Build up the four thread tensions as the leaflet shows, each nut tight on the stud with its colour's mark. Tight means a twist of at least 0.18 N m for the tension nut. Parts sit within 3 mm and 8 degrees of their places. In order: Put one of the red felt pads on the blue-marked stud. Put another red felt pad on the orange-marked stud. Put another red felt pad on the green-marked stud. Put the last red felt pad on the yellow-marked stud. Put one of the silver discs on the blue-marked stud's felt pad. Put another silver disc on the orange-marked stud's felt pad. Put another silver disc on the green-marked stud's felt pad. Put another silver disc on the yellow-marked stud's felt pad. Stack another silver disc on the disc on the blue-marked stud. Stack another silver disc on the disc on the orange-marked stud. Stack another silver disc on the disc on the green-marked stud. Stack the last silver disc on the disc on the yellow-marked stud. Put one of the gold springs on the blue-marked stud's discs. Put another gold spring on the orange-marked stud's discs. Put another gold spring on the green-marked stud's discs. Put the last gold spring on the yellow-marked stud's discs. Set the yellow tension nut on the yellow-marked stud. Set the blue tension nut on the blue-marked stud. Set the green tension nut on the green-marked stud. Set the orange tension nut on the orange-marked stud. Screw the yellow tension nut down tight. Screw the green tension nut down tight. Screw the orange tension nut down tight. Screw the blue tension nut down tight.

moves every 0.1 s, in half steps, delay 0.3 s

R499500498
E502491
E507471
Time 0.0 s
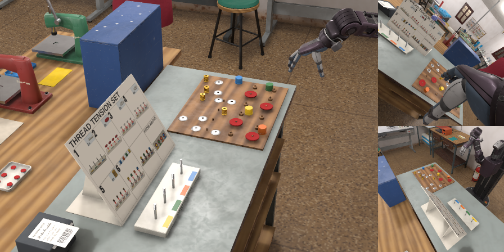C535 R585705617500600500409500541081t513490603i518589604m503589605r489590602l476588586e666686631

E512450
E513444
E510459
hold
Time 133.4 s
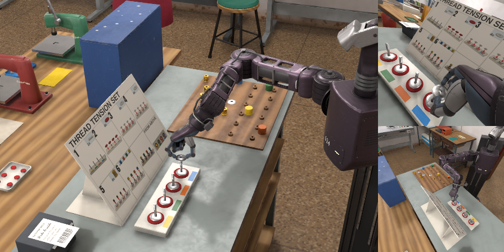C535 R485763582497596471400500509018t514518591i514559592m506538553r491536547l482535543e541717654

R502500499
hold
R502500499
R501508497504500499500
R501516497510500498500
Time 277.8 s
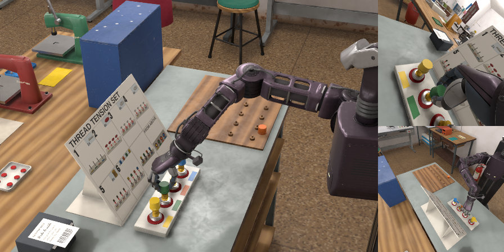C535 R474762548500600500401500484023t513522604i518557605m503558605r489553602l477554592e540705603

R501500499503550500500t500502500i500499500m500499500e492476446
R501500499500522500500t500499500i500501500m500501500r500501500l500501500
R503500500500508500500t501497500i500503500m500503500r500504500l500504500
Rt501495500i500505500m500505500r500506500l500506500
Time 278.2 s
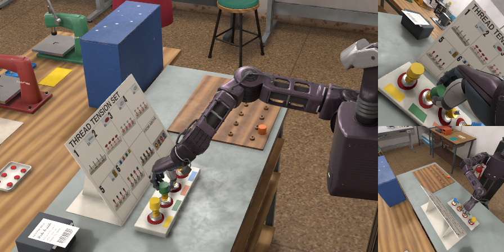C535 R473762548500600500406500535023t513522604i518557605m503559605r489553602l477554592e537702593

Rt500491500i500509500m500508500r500510500l500512500
Rt500493500m500505500r500511500l500510500
Ri500504500l500507500
R501494499
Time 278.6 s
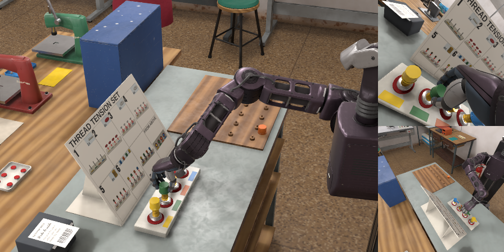C535 R473762548500600500411500545030t513519604i518560605m503562605r489556602l477558592e536701589

R501474499e504482501
R507452504500498500500i499500500e510456504
R528446526500492500500e522440535
R550454552500486500500e535440571
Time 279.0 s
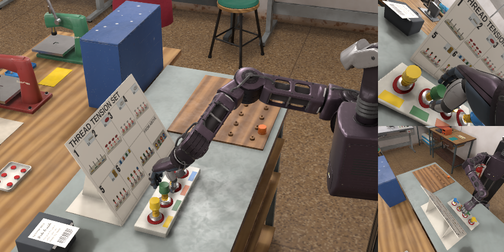C535 R473762548500600500410500544042t513512604i518567605m503567605r489567602l477568592e536701589

R566472573500482500500
R574488580500480500500
R575500581500478500500
R576504579500476497500
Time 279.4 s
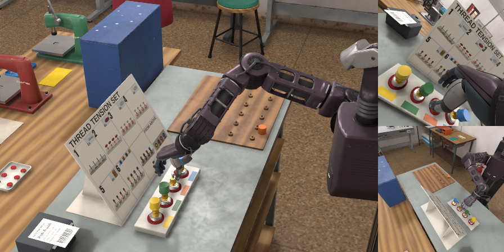C535 R478752554500600500408500539043t513512604i517567605m503567605r489567602l477569592e541690597

R576506579500474497500
R575508581501474499500
R575508581501474499500
R576508579501472499500
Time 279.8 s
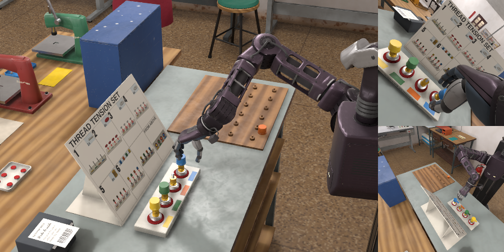C535 R494751571499600500403500524043t513512604i517567605m503567605r489567602l477569592e553687620

R576508579500472500500
R574508580500474500500
R574508580500474497500
R572508578500474497500
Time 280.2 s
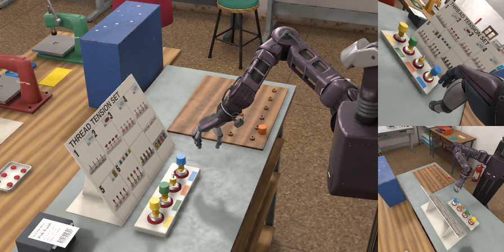C535 R510753589500600500400500505043t513512604i517567605m503567605r489567602l477569592e573692640

R572508578501474499500
R574508580501472499500
R574508580501474499500
R574508580501476499500
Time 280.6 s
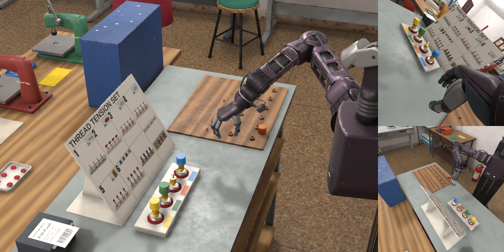C535 R525755606500600500401500485043t513512604i517567605m503567605r489567602l477569592e600703652

R572510581501476499500
R569512578501476499500
R563518573501480499500
R557524565501484499500
